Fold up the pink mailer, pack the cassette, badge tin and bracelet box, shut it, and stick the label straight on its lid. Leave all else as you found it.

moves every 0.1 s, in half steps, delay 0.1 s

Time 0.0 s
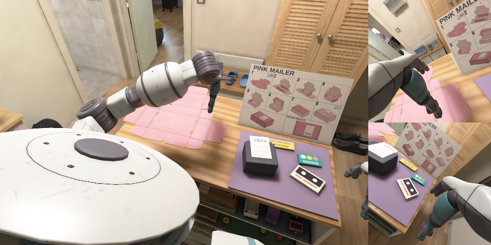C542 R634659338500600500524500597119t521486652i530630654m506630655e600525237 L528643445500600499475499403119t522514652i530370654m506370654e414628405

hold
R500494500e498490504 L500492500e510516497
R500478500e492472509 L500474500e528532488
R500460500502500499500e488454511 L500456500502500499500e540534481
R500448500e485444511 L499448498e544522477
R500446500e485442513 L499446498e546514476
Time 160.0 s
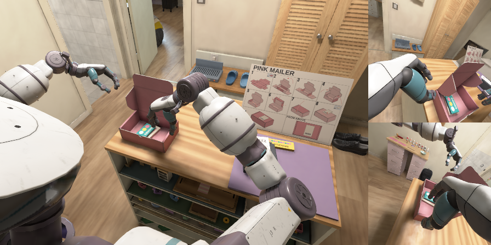C542 R478648406494600497417497556067t521514654i530602655m506602655e571645321 L409638469565561454449490415034t521469653i530415655m506415654e302624376

R595490453497502500500
R600494475497514500500
R604498500499526498500
R605502511498532497500
R604504512499534496500
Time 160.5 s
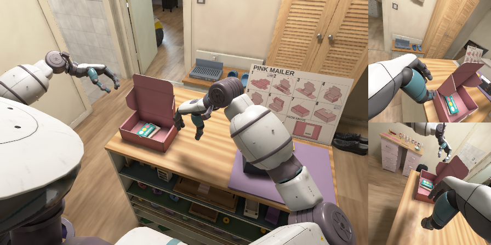C542 R505646401494600497428498569067t521514654i530602655m506602655e584642302 L409638469565561454449491415034t521469653i530415655m506415654e302624376

R604502510500534497500
R604500510500534497500e531480442
R604502510500534497500e529478446
R604502509502534496500
R603502511500534497500
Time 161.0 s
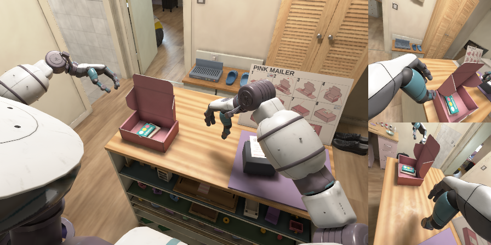C542 R533647404495600498453499588067t521514654i530602655m506602655e592637288 L409638469565561454449490415034t521469653i530415655m506415654e302624376

R603500511500534497500
R603502511502534496500
R601500509502534496500
R601500509502534496500
R603502511502534496500
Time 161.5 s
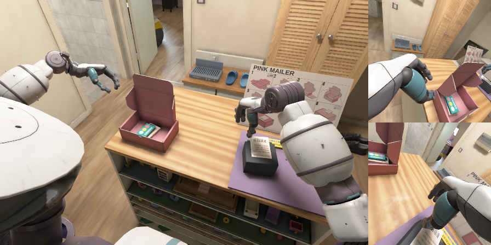C542 R561647407497600500483499599067t521514654i530602655m506602655e595634279 L409638469565561454449490415034t521469653i530415655m506415654e302624376

R603502511502534496500
R603502511502534496500e508484484
R603502511500532497500
R601502509500532497500
R594512510502532496500
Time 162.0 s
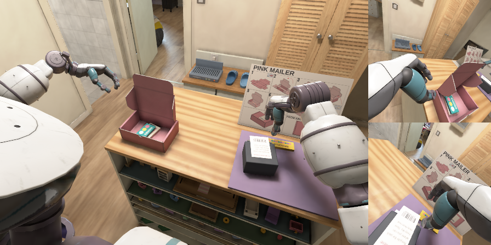C542 R589647409498600501515499599067t521514654i530602655m506602655e597631276 L409638469565561454449490415034t521469653i530415655m506415654e302624376

R581524510502528496500
R549550507502518496500
R518566504
R503550500
R500518500
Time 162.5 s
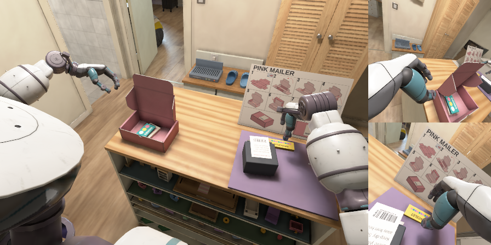C542 R601659411500600502528498596067t521514654i530602655m506602655e596634274 L409638469565561454449490415034t521469653i530415655m506415654e302624376

hold
hold
R499522498
R500546497
R502556496e499512486
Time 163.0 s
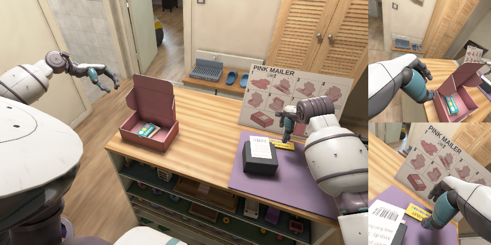C542 R601664410501600502528498596067t521514654i530602655m506602655e596636272 L409638469565561454449490415034t521469653i530415655m506415654e302624376

R502554496
R500552497
R500550500
R500540500
R500528500
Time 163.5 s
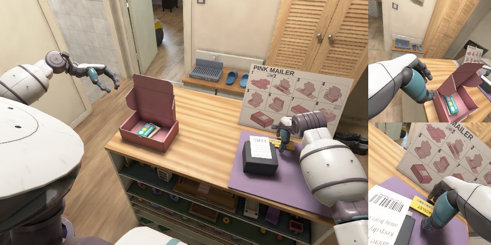C542 R601677410501600502528498596067t521514654i530602655m506602655e595640270 L409638469565561454449490415034t521469653i530415655m506415654e302624376

R500514500
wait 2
R500506500
Rt500502500i500498500m500498500
R500502500t500505500i500495500m500494500
R500498500t500508500i500492500m500491500
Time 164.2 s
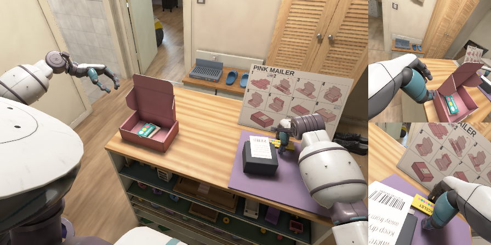C542 R601678410501600502528498596066t521515653i530601655m506601655e594640270 L409638469565561454449490415034t521469653i530415655m506415654e302624376

Rt500511500i500490500m500489500
Rt500511500i500489500m500489500
Rt500510500i500489500m500489500
Rt500510500i500494500m500498500
Rt500503499i500497499m500498499
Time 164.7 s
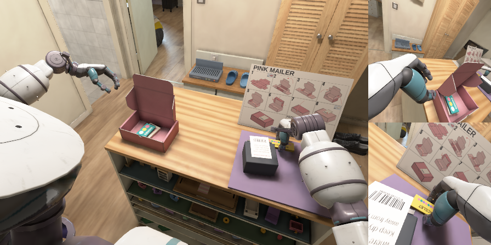C542 R601678410501600502528498596041t521525654i530587655m506587656e594640270 L409638469565561454449490415034t521469653i530415655m506415654e302624376

Rt501510498i500494498m500496498
Rt502517496i500488497m500492497
Rt502519495
Rt502521495i499486497m501491497
hold
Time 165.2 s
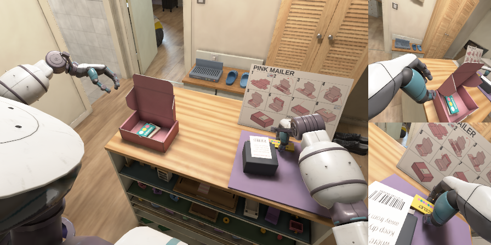C542 R601678410501600502528498596040t522527653i530587655m505587655e594640270 L409638469565561454449490415034t521469653i530415655m506415654e302624376

R500496500t501520496
R500476500m500491498
R503452500
R512432499
R519428495
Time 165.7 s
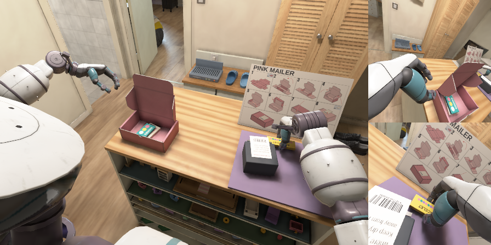C542 R602671410501600502528498596039t521526653i529586655m506586655e595638271 L409638469565561454449490415034t521469653i530415655m506415654e302624376

R515452496
R506484501
hold
hold
R499452498e506478508
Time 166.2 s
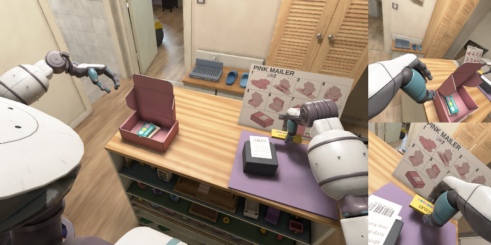C542 R604663410501600502528498596039t521526653i529586655m506586655e596635272 L409638469565561454449490415034t521469653i530415655m506415654e302624376

R490410497500498500500e510464515
R463408496500488500500
R433446492498476501500
R411474491500468500500
R397492489500464500500
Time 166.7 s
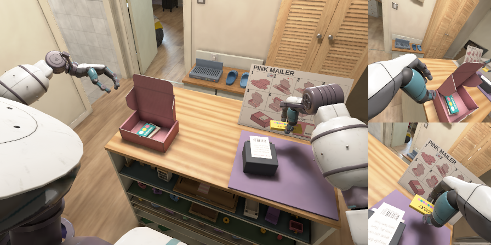C542 R594646408501600502516498599039t521526653i529586655m506586655e598630273 L409638469565561454449490415034t521469653i530415655m506415654e302624376

R389502488498462501500
R387500490498462501500
R386502488498460501500e496508514
R386502488500460503500e494508518
R389502488500462503500e491512525
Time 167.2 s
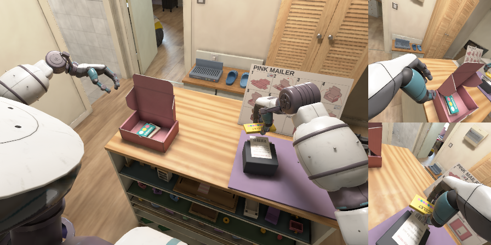C542 R564646405501600502481498598039t521526653i529586655m506586655e596633276 L409638469565561454449490415034t521469653i530415655m506415654e302624376

R389502488498462501500
R387504490498460501500
R386500491500460503500
R386500488498462504500
R386500488498462501500
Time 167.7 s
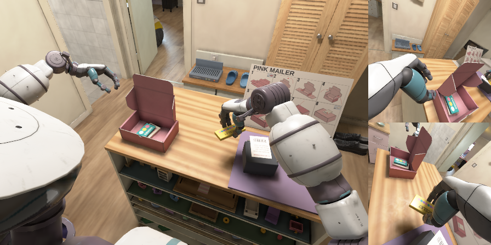C542 R534646402500600502448498585039t521526653i529586655m506586655e592637286 L409638469565561454449490415034t521469653i530415655m506415654e302624376

R387502490498460501500t500520496i500487497
R387502490498460501500
R387500489498462501500e470512562
R389502491498464501500
R390504503500468503500
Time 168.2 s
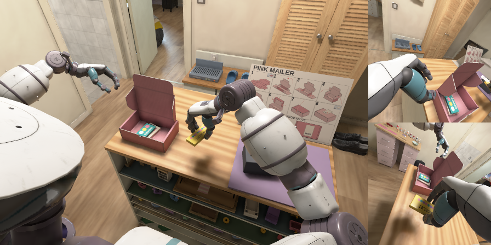C542 R504646398499600501421499561039t521526653i530586655m506586655e584641303 L409638469565561454448490415034t521469653i530415655m506415654e302624376

R391508517500476503500
R395508532500488500500
R398510542500496500500
R400514548
R404514553
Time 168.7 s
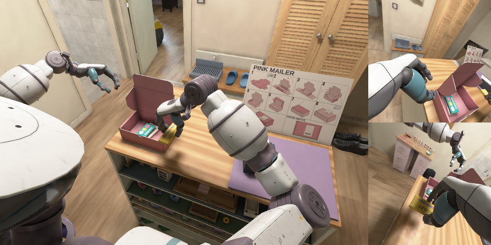C542 R475648405499600501413499549039t521526653i530586655m506586655e568645325 L409638469565561454448490415034t521469653i530415655m506415654e302624376

R409514559
R418518564
R435522572e441496554
R452522578
R465522581
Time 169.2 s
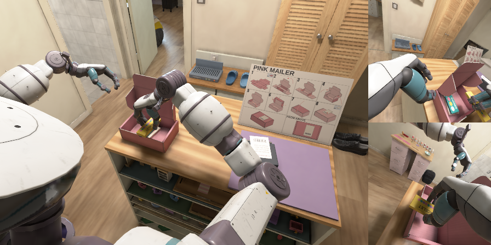C542 R453653423499600500413499549039t521526653i530586655m506586655e551644342 L409638469565561454448490415034t521469653i530415655m506415654e302624376

R474522577
R486514550
hold
hold
hold
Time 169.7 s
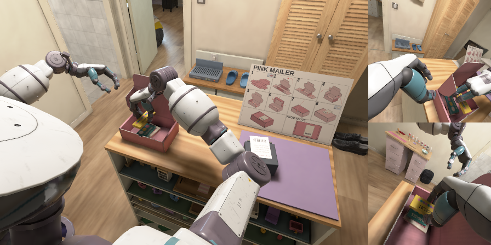C542 R448657435499600500413499549039t521526653i530586655m506586655e544643347 L409638469565561454448490415034t521469653i530415655m506415654e302624376

hold
hold
R501524504
R503548508
R504560505
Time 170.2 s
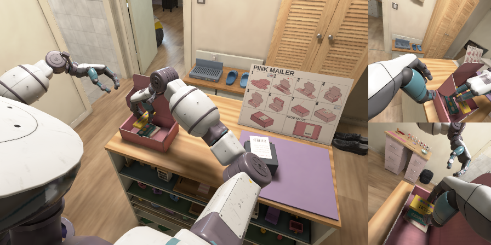C542 R449660436498600501413498549039t521526653i530586655m506586655e544646346 L409638469565561454449490415034t521469653i530415655m506415654e302624376

R502556503
R500544500
R499530498
R500514500
hold
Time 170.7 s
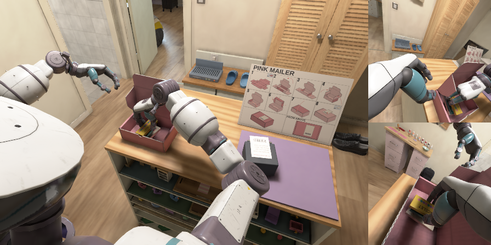C542 R449672436498600501413498549039t521526653i530586655m506586655e543651343 L409638469565561454449490415034t521469653i530415655m506415654e302624376

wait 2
Rt501510499i500494499m500496499
Rt499500500i500499500m500499500
Rt500499500i500501500m500501500
hold
Ri500501500m500501500
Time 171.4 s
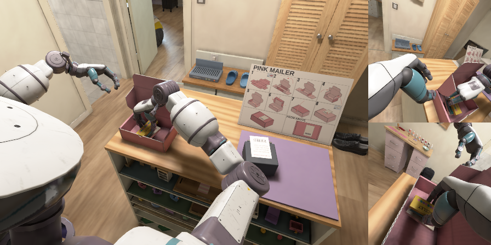C542 R449672436498600501413498549043t520523654i530587655m506587655e543651343 L409638469565561454449490415034t521469653i530415655m506415654e302624376

Rt500500499i500501500m500501500
Rt500496500i500506500m500506500
Rt501492499i500510499m500510499
Rt501493500i500509500m500509499
Rt501497500i500505500
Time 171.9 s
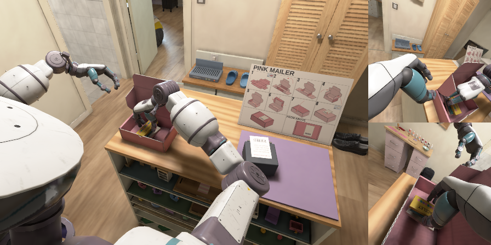C542 R449672436498600501413498549059t521517653i530596654m505596655e543651343 L409638469565561454449490415034t521469653i530415655m506415654e302624376

Rt500501500
hold
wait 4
R499464496
R499428493
R502408483e514454517
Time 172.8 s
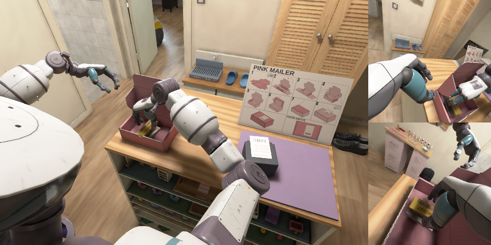C542 R449664436498600502413498549060t521518653i530598655m505598654e544648345 L409638469565561454449490415034t521469653i530415655m506415654e302624376

R502416473e519458511
R502444480
hold
R500502500
hold
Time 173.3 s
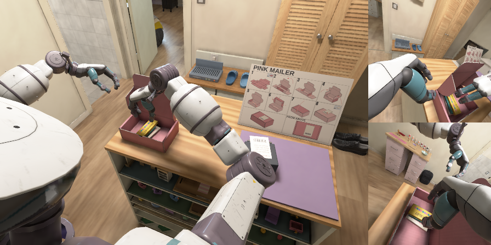C542 R450652432498600501413498549060t521518653i530598655m505598654e546642346 L409638469565561454449490415034t521469653i530415655m506415654e302624376

R500494497t500502500i500498500m500498500 L503500500
R502460480t500505500i500495500m500495500 L514498502498502501500
R507428467500502500500i500495500 L528498503
R511430476502514506500t500504500i500495500m500495500 L535498506497502502500
R515454493503526510500t500504500i500495500m500495500 L533502507497502502500
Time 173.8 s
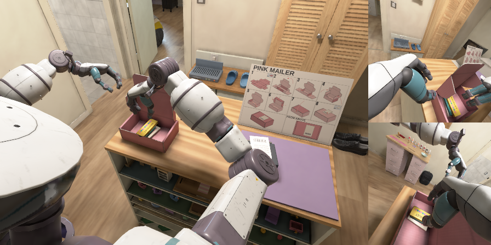C542 R450641427497600502415496553050t521522653i530593655m505593654e549638346 L414637469564560452448489416034t521469653i530415655m506415654e306625379

R515468506503532513500i500495500m500495500 L522502505
R513468507504534515500t500503500i500495500m500495500
R511466504504534515500t500503500i500495500m500495500
R512466503504534512500t500503500i500495500m500495500
R514466504504534512500t500504500i500495500m500495500
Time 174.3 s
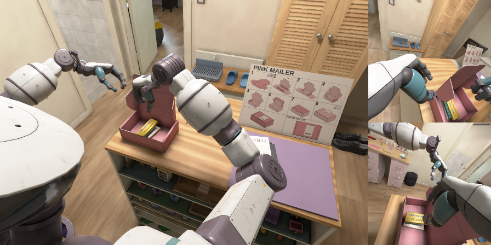C542 R454632429486599508437485576037t522527653i530585655m506585654e554640342 L417638470563561452447488416034t521469653i530415655m506415654e308626381

R512468506506534513500t500504500i500494500m500495500
R512468506506534513500t500504500i500494500m500495500
R514468504504534512500t500504500i500494500m500495500
R512466503504534512500t500504500i500494500m500495500
R511466504504534512500t500504500i500494500m500495500
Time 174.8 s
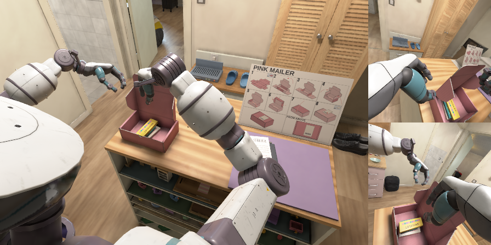C542 R457622430478596518467475591023t522533653i530575655m506577654e555642340 L417638470563561452447488416034t521469653i530415655m506415654e308626381

R511468504504534512500t500504500i500494500m500495500
R511468504504532512500t500505500i500494500m500495500e497496505
R511468504504534512500t499505500i500494500m500495500e496494508
R511466504504534512500t499505500i500494500m500495500
R509468505504534512500t500505500m500495500
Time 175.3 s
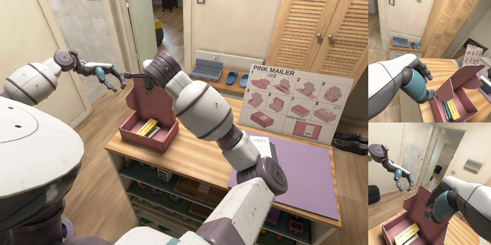C542 R460613432473592529500470595008t521540653i530567655m506569655e553641342 L417638470563561452447488416034t521469653i530415655m506415654e308626381

R511470507504534512500t500505500m500495500
R513476513505532509500t500505500
R515478522503526508500t500505500
R518484536501516504500t500505500
R523488548t500505500
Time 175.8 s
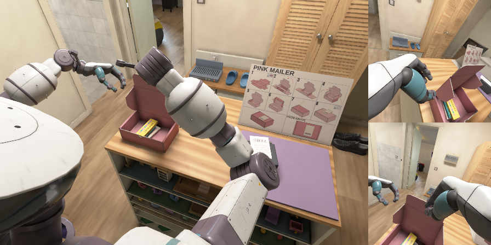C542 R464606438474588539527468591000t521547653i530564655m506564655e549640346 L417638470563561452447488416034t521469653i530415655m506415654e308626381

R524498550t500501500
R522506544t501507498i500495498m500498499
R514516527t502515494i499489495m501495497e505504493
R504520512503500500500t502519493i499487494m501494497e507508489
R501514502t501510497i500493497m500498499e504510492
